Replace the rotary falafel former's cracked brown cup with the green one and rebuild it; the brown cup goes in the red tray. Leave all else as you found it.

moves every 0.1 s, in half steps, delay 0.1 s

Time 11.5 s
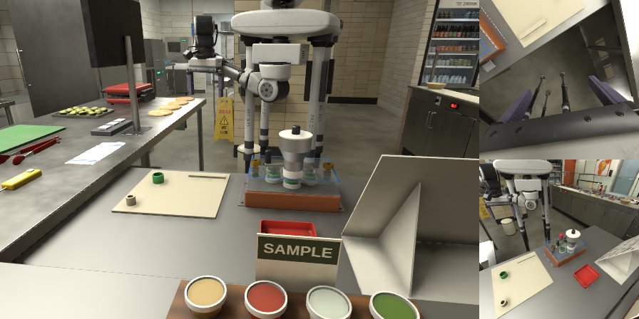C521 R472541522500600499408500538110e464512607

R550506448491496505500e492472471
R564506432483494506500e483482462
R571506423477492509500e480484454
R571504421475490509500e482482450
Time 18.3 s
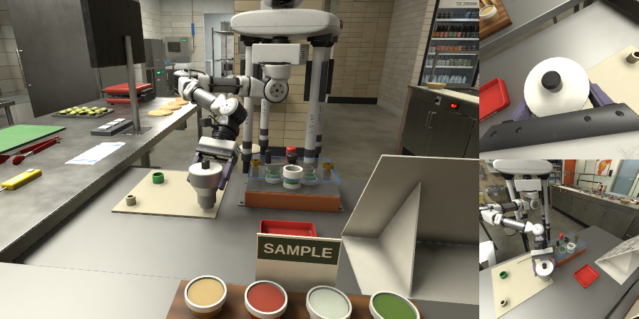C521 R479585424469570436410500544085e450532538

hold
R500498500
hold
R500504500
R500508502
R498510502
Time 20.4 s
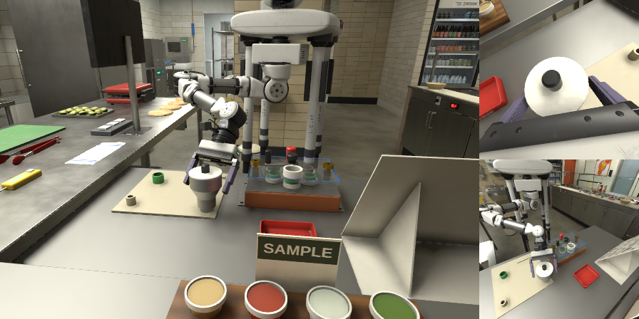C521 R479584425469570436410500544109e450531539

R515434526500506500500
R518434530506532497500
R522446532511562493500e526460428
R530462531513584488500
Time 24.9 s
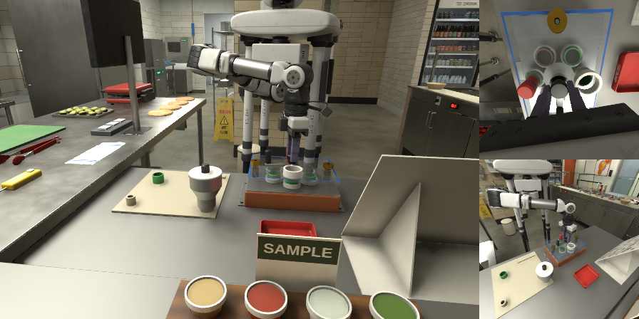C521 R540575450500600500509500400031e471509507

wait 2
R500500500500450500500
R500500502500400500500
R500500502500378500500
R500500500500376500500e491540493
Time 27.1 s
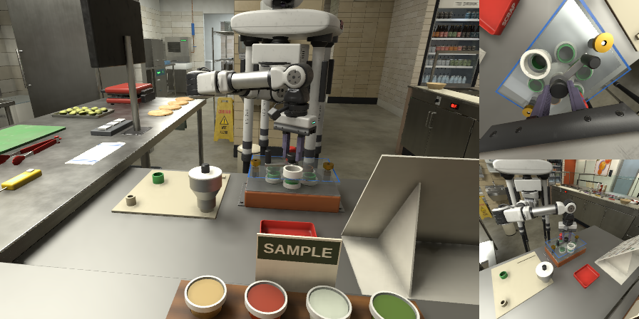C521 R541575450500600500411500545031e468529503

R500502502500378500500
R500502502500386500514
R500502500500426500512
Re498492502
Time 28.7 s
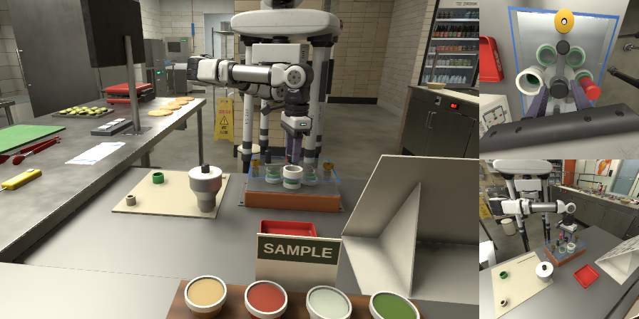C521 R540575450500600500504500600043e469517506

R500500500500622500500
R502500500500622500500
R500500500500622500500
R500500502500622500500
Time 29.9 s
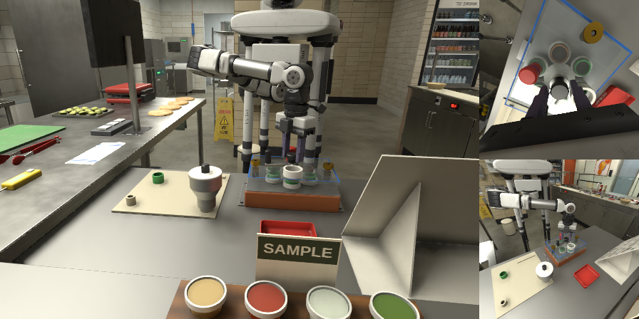C521 R540575451500600500540500409043e471509507

R500500500500572500500
R500500500500528500500
hold
hold
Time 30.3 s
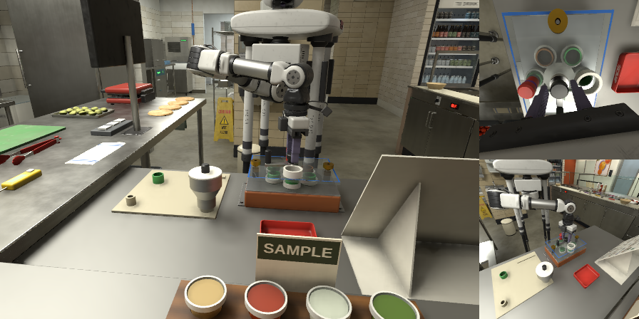C521 R541575450500600500509500400033e470510507

hold
hold
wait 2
R498500502500450500500
R498500502500400500500e493534493
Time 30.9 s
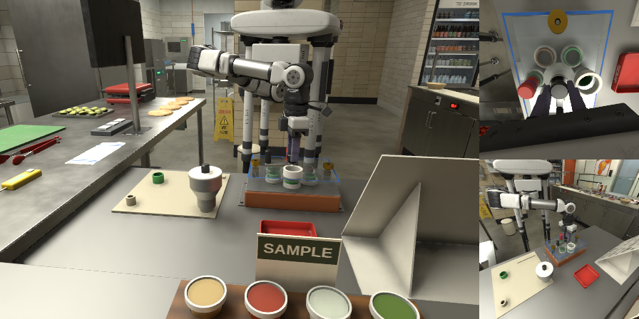C521 R541575450500600500522500403031e470511507

R498500500500380500500
R500500500500378500500
R500500500500378502500
R500500500500378500500
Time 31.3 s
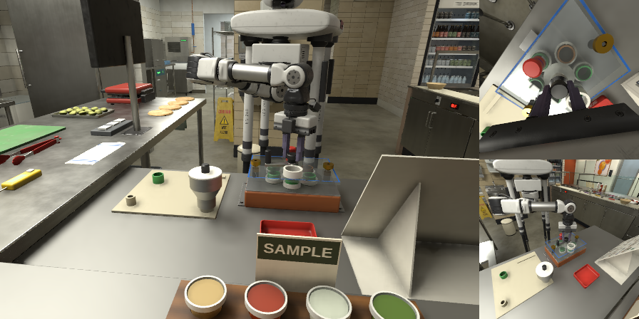C521 R540575451500600500590500456031e469518506

R500500500500378500500
R500500500500378500500
R500500500500378500500e497530494
R500500500500378500500
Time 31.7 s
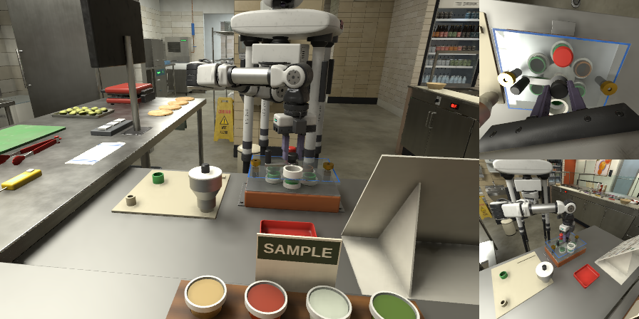C521 R540575450500600500591500542031e468523504

R500500500500378500500
R500500500500378500500
R500500500500378500500
R502500502500378500500
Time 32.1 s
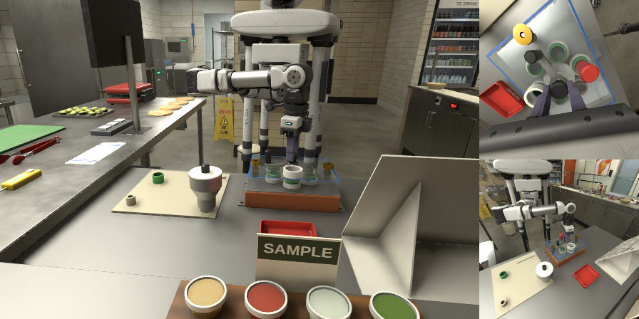C521 R540575450500600500524500597031e468528503

R502500502500378500500
R502500502500376500500e500500500
R502500502500376500500e496492504
R500500502500378500500
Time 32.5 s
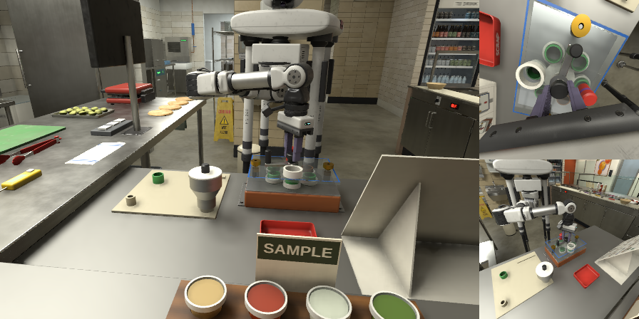C521 R540575450500600500439500579031e468528503

R500500502500378500500
R500500502500378500500
R500500502500378500500e500488502
R500500502500386500514e497480506
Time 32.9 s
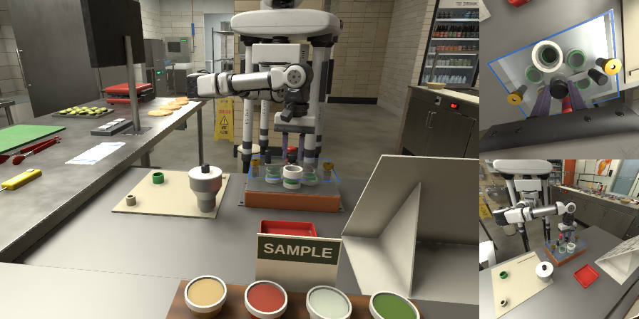C521 R541575450500600500400500502031e468529503

R500500502500428500512
R500500502502472500500
hold
hold
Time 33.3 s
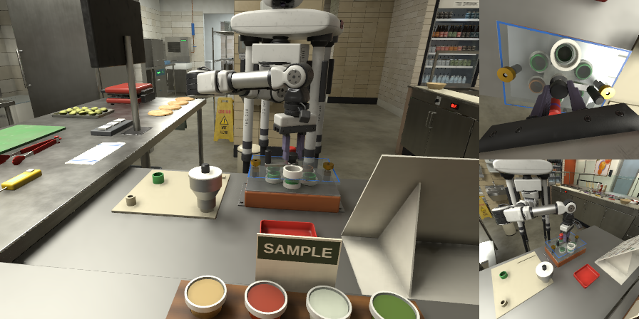C521 R541574450500600500405500469043e468528503

hold
R500500500500510500500
R500500500500550500500
R500500500500594500500
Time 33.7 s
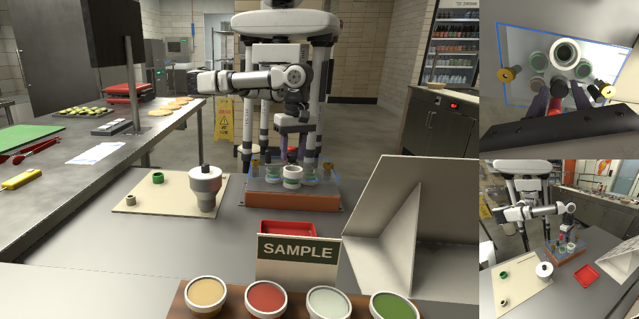C521 R541575450500600500401500484043e468527503

R500500500500618500500
R500500500498622500500
R498500500500622500500
R500500500500622500500
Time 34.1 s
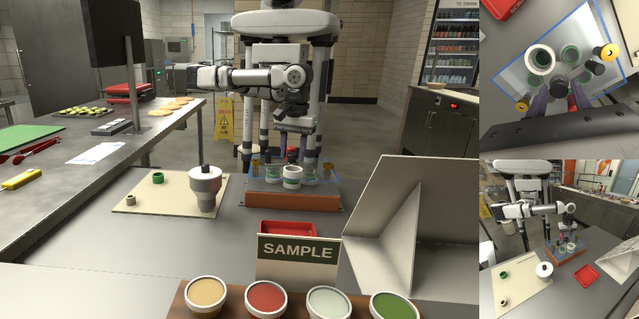C521 R541575450500600500424500565043e468522505

R500500498500622500500
R500500500500622500500
R500500500500622500500
R500500500498622500500
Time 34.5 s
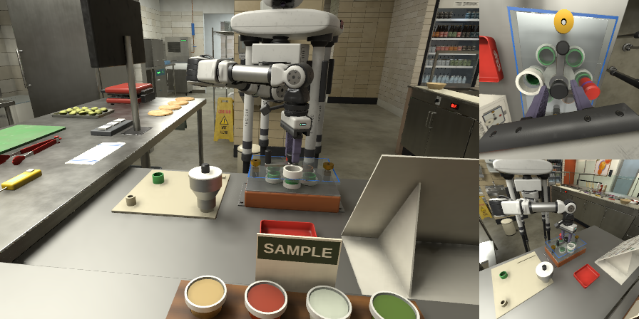C521 R540575450500600500504500600043e469516506

R500500500500622500500
R500500500500622498500
R500500500500622500500
R500500500500622500500e502488504
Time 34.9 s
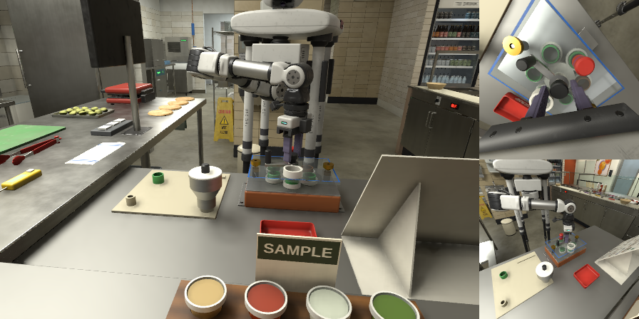C521 R540575450500600500581500559043e470510507

R500498500500622500500e500502500
R500500500500622500500
R500500500500622500500e500504498
R500500500500622500500
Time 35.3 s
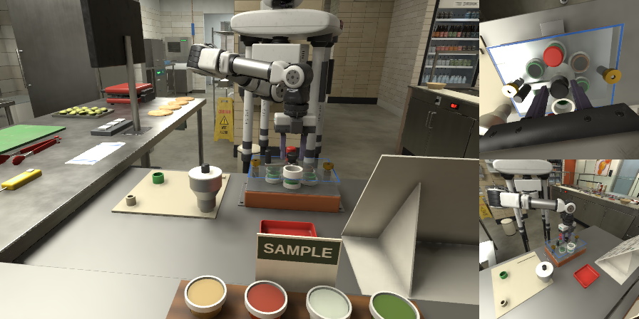C521 R540574450500600500597500474043e470509507

R500500500500622500500e500500500
R500498500500622500500e500504498
R502500500500620500500
R500502500500612500478e504490502
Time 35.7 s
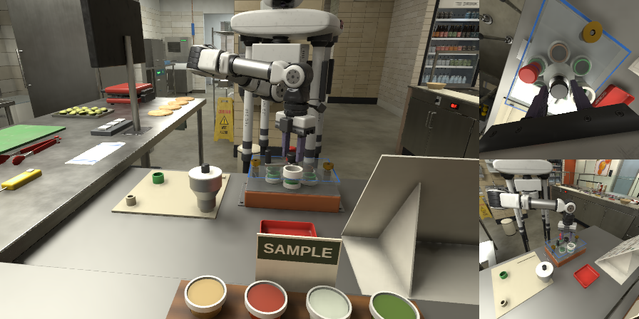C521 R540575450500600500540500409043e471508507

R500500500500572500500e500502500
R500500500500528500500
hold
hold
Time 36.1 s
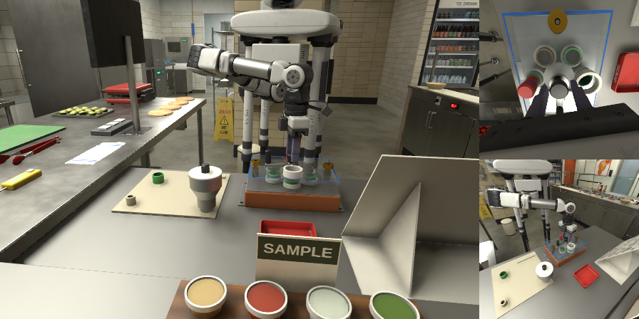C521 R541575450500600500509500400033e471509507

hold
hold
hold
R500500500500450500500
R500500500500400500500
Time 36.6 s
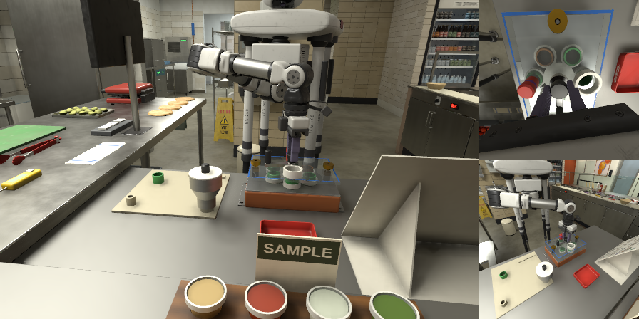C521 R541575450500600500522500403031e470510507

R500498500500380500500
R500498500500380500500
R500498500500378500500
R500498500500378500500e495534493
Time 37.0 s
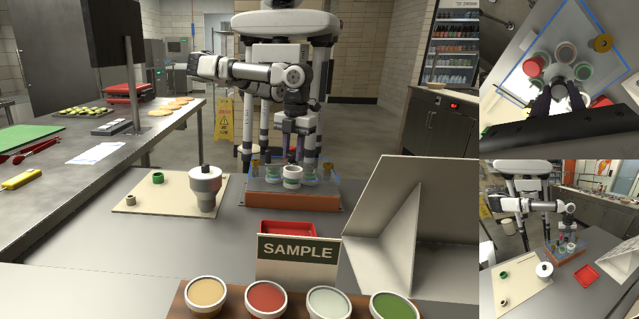C521 R540575450500600500590500456031e469516506

R500500500500378500500
R500500500500378500500
R500500500500378500500
R500498500500378500500
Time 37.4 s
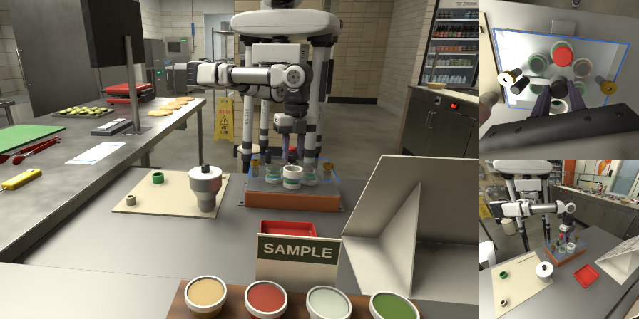C521 R540575450500600500591500542031e468522505

R500498500500378500500
R500498500500378500500
R500498500498378500500
R500498500500378500500e501524494
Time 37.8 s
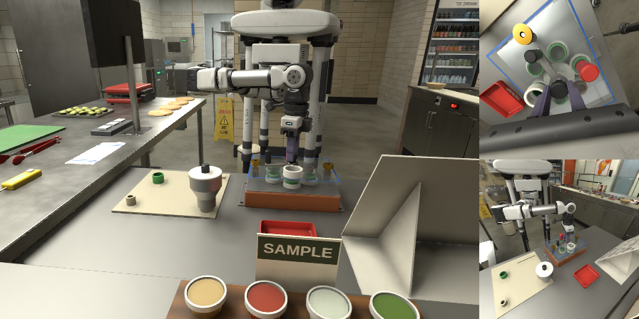C521 R540574450500600500524500597031e468526504

R500498500500378500500
R500498500500378500500
R500498500500378500500e500488502
R500500500500378500500
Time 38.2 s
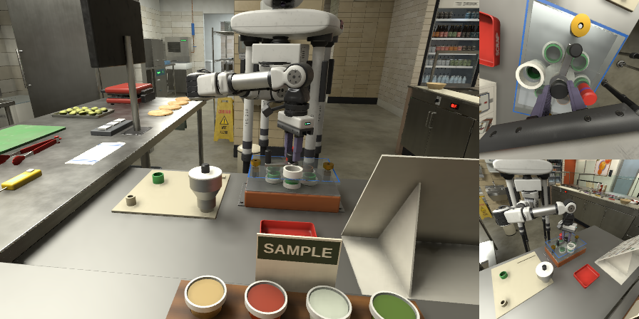C521 R541574450500600500439500579031e468529503

R500500500500378500500
R500500500500376500500
R500498500500376500500e498508500
R500498500500386500514e498482504
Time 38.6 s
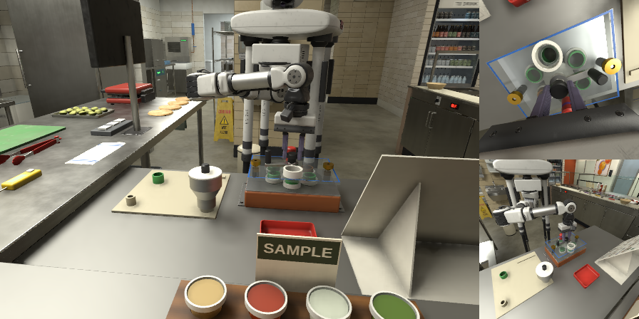C521 R541574450500600500400500501031e469530503

R500498500500428500512e500474504
hold
hold
R498500500500508500500
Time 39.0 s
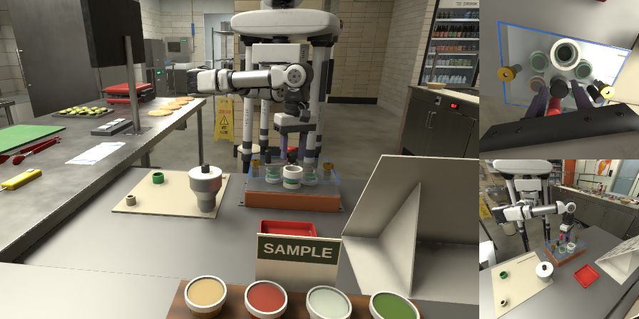C521 R541574450500600500405500470043e468527503

R500500500500550500500
R500500500500594500500
R500500500500618500500
R500500500500622498500
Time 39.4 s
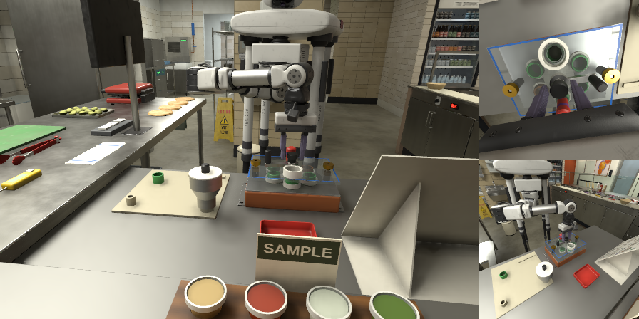C521 R541574450500600500403500526043e468524504

R500500500500622498500
R500500500500622500500
R500500500500622500500
R500500500500622500500
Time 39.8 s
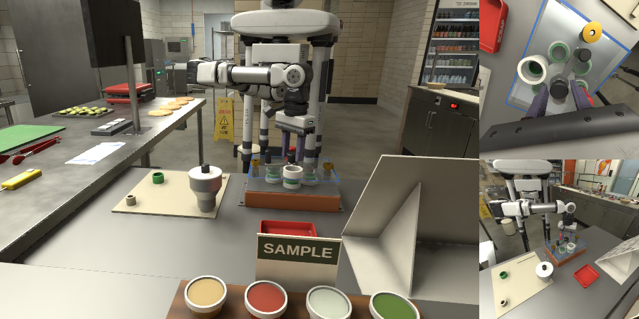C521 R540574450500600500460500592043e469519505

R500500500500622500500
R500500502500622500500
R500500502500622500500
R500500500500622500500
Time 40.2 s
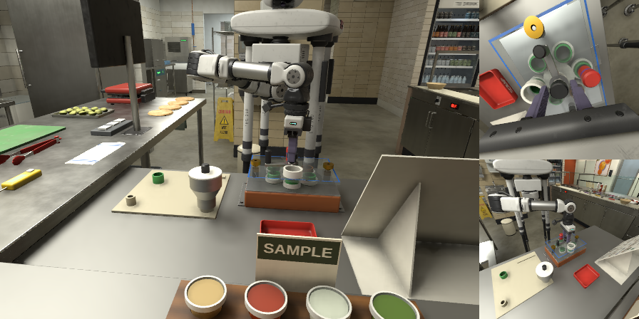C521 R540574450500600500547500588043e470512507

R500500500500622500500
R500500500500622500500e500496502
R500500500500622500500
R500500500500622500500e496512498
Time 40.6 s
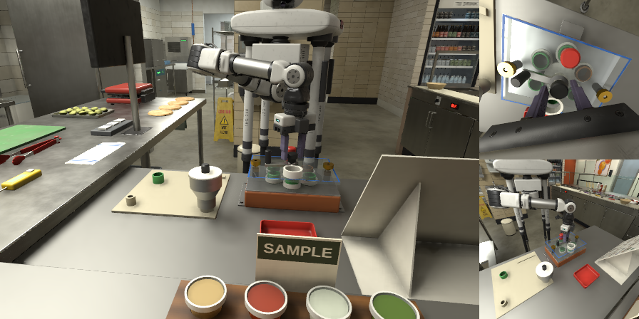C521 R540574450500600500598500518043e471509507

R500498500500620500500e498508498
R500502500500620500500e500500500
R500500498500622500500e500502500
R500500500500622500500
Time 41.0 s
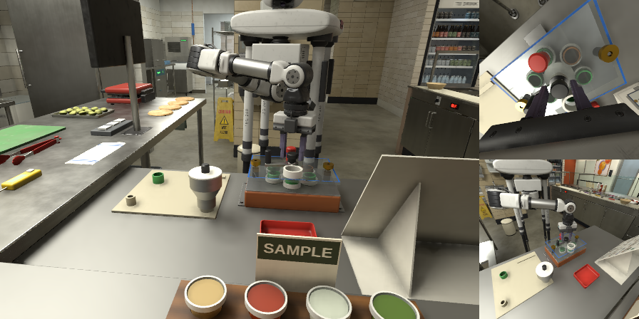C521 R540574450500600500576500435043e470510507

R500500500500622500500e500504498
R500498502500614500479e500508496
R502500500500572500500
R500500500500528500500
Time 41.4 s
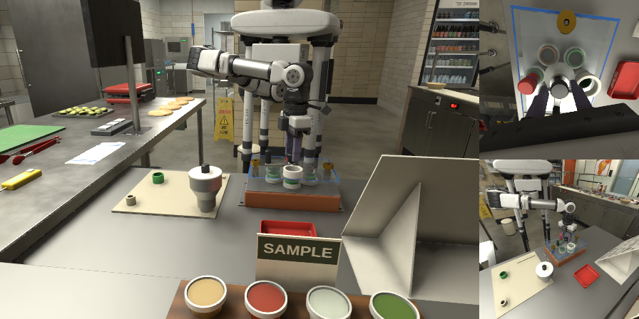C521 R541574451500600500511500401040e470510507

hold
hold
hold
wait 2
R500500500500450500500
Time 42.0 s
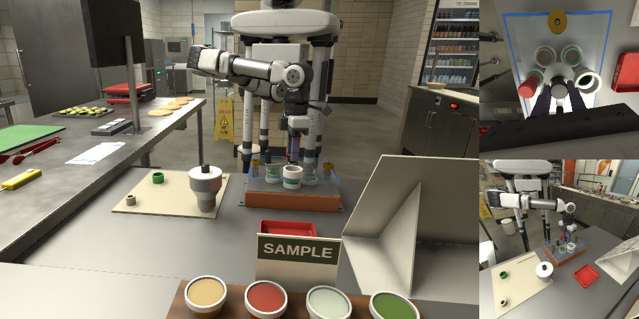C521 R541574450500600500509500400031e470509507

R500500500500400500500
R500500500500380500500
R500500500500378500500
R500500500500378500500e495534493
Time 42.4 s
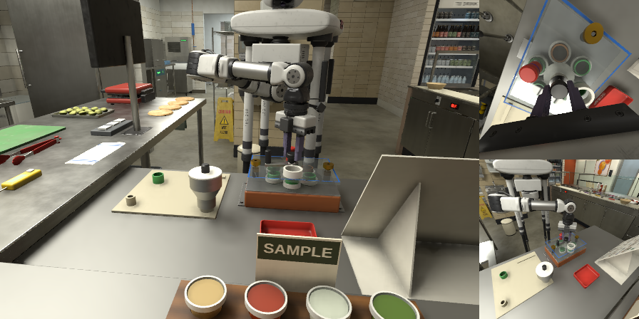C521 R540574450500600500578500437031e469515506

R500500500500378500500
R500500500500378500500
R500500500500378500500
R500500500500378500500
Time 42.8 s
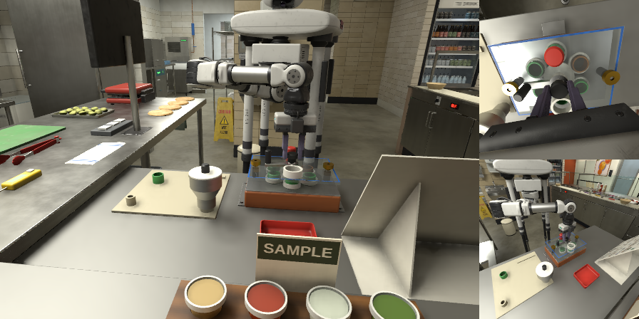C521 R540574450500600500598500521031e468521505

R500500500500378500500
R500500500500378500500e501530492
R500500500500378500500
R500500500500378500500
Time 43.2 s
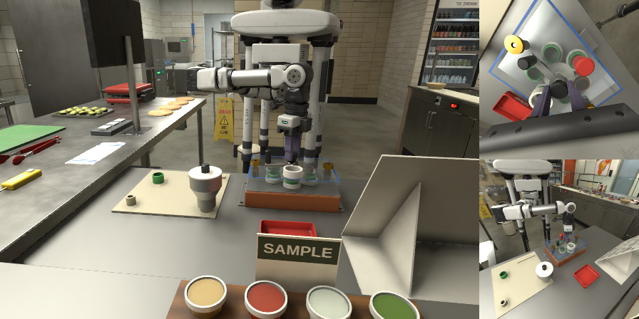C521 R540574450500600500545500589031e468527504

R500500500500378500500
R500500500500378500500
R500500502500378500500e496494504
R500500500500378500500e498486504
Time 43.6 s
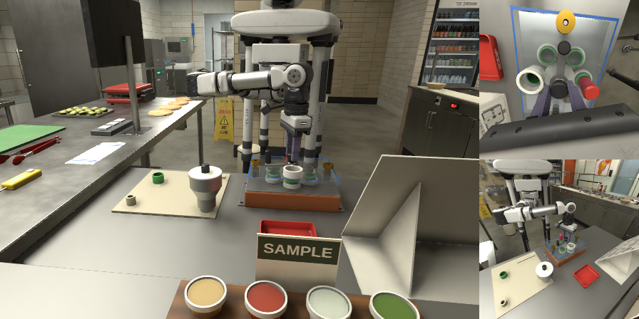C521 R540574450500600500458500591031e468529503

R500500500500378500500
R500500500500378500500
R500500500500376500500
R500498500500376500500e500486502
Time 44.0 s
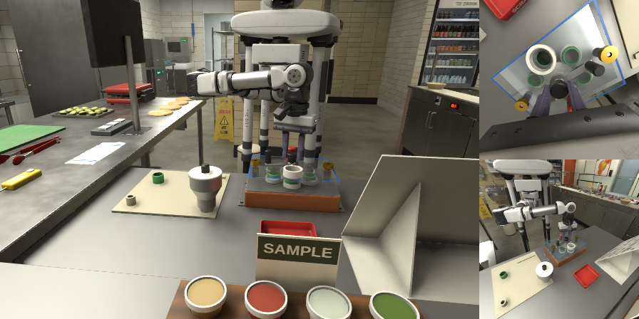C521 R541574450500600500403500524031e468530503

R500498500500382500500
R500494502500406500500
R500492502500434500500
R500492500500466500500
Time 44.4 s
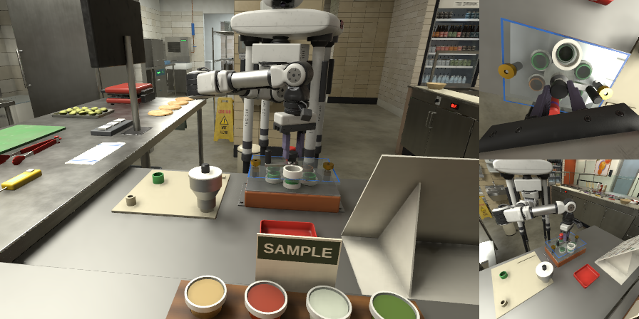C521 R541573450500600500410500456031e468529503

R500496500
hold
hold
R500492500
R498480500
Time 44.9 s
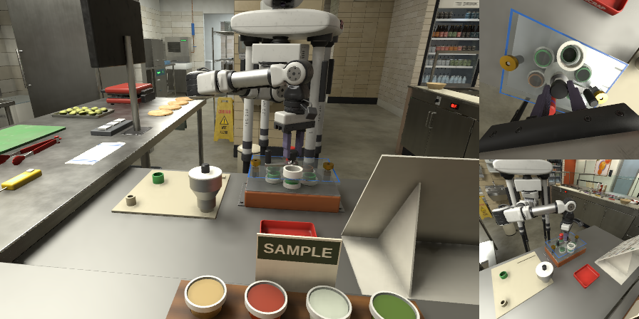C521 R541572450500600500413500452031e468529503

R486464500500502500500
R470456498500508500500
R441456495500520500500e480454539
R417464494500532500500e471440560
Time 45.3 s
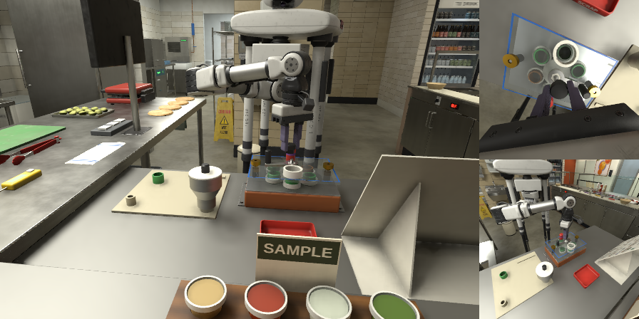C521 R536565450500600500411500455031e466523507

R401474494500540500500
R394484492500542500500
R392494493500542500500
R392502493500542500500
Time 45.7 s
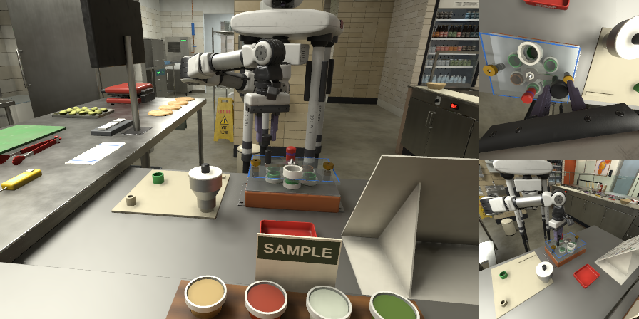C521 R515560448500600500402500483031e459518520

R392506493500542502500
R392510493500542502500
R394518490500542500500
R396526490500542500500
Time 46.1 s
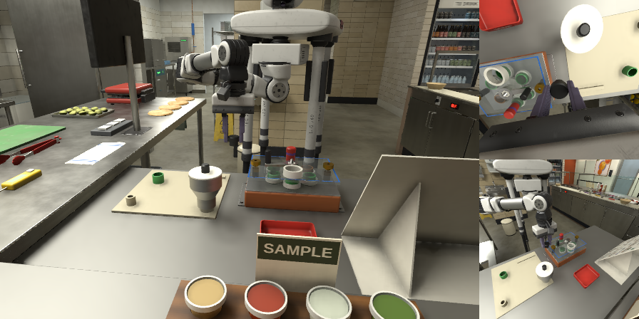C521 R492562446500600500401500514031e455519529

R398532492500542500500
R403538493500542502500
R407546493500542502500
R413556494500542500500
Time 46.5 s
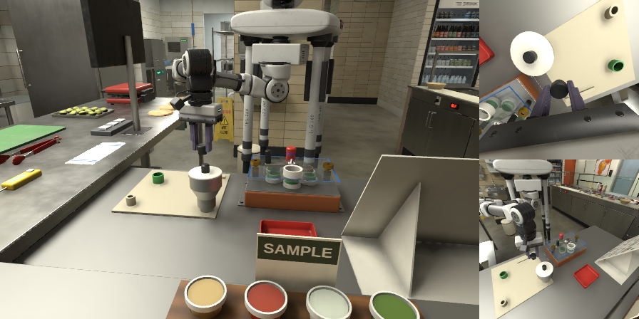C521 R471569445500600500410500544031e453523532

R419568494500542500500
R427578493498540502500
R441586495498538502500
R457586497500534502500
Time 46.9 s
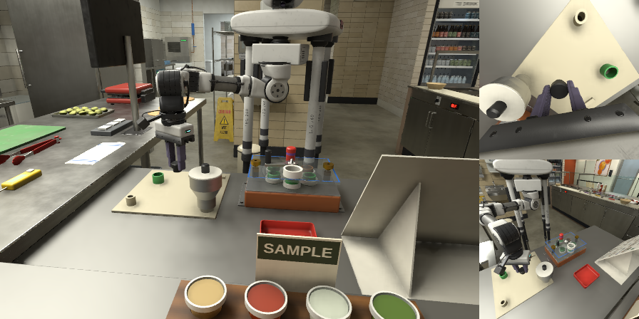C521 R454584443500600500427500569031e452531533

R476574499500522500500
R492556497
R498530498498502500500
hold
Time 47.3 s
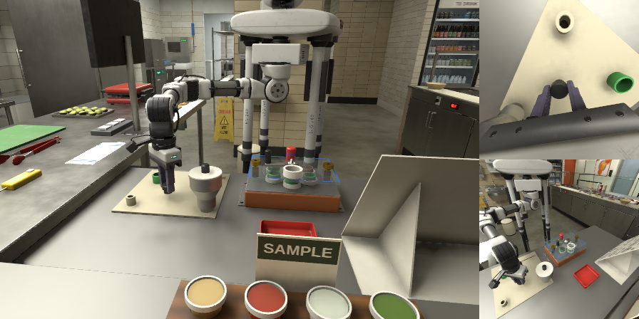C521 R449598442500600500437500578031e451537533

hold
hold
R498506500
R498512500
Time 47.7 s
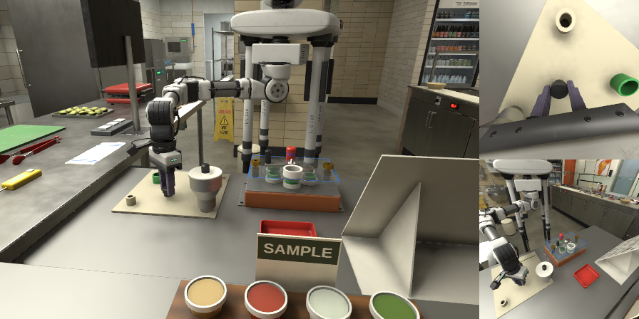C521 R449599442500600500437500578031e451537533

R498512500
R498510498500500500515
hold
R500504500
